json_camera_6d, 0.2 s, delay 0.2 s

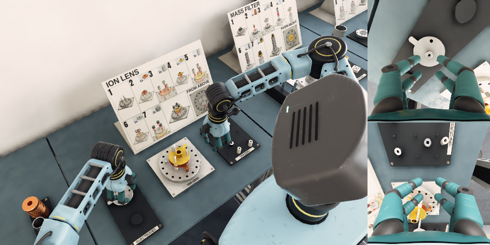R 108 68 956, 3 63 78, 56 63 -53, 23, tips 18 -19 131, 19 20 131, -19 20 131, -19 -19 131. L -195 228 904, 4 63 77, 28 -75 60, 30, tips 19 23 131, 19 -23 131, -19 -23 131, -19 22 131. Base. Camera 892, -4 -63 -77
{"right": {"position": [0.108, 0.068, 0.956], "rotation": [0.825, -0.452, 0.338, 0.564, 0.632, -0.532], "gripper": 0.023, "thumb": [0.018, -0.019, 0.131], "index": [0.019, 0.020, 0.131], "middle": [-0.019, 0.020, 0.131], "ring": [-0.019, -0.019, 0.131]}, "left": {"position": [-0.195, 0.228, 0.904], "rotation": [-0.959, -0.194, 0.205, 0.280, -0.750, 0.599], "gripper": 0.030, "thumb": [0.019, 0.023, 0.131], "index": [0.019, -0.023, 0.131], "middle": [-0.019, -0.023, 0.131], "ring": [-0.019, 0.022, 0.131]}, "base": [0.000, 0.000, 0.000]}

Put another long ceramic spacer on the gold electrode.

{"right": {"position": [0.195, 0.089, 0.983], "rotation": [0.364, -0.727, 0.582, 0.931, 0.261, -0.257], "gripper": 0.024, "thumb": [0.018, -0.020, 0.131], "index": [0.019, 0.020, 0.131], "middle": [-0.019, 0.019, 0.131], "ring": [-0.019, -0.019, 0.131]}, "left": {"position": [-0.194, 0.228, 0.904], "rotation": [-0.959, -0.194, 0.205, 0.280, -0.750, 0.599], "gripper": 0.030, "thumb": [0.019, 0.023, 0.131], "index": [0.019, -0.023, 0.131], "middle": [-0.019, -0.022, 0.131], "ring": [-0.019, 0.023, 0.131]}, "base": [0.000, 0.000, 0.000]}
